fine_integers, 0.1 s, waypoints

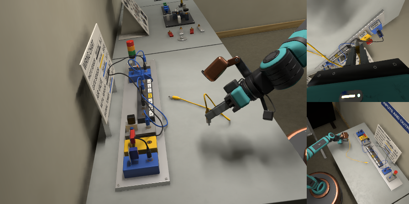R 645 26 122, 71 -39 -58, 64 71 30, 13. Camera 1005 703 627, -24 -83 -50, -93 35 -14
64462,2600,12158,9365,19853,-756,1254

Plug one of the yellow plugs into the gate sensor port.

67816,2044,11687,6930,20302,-1463,39
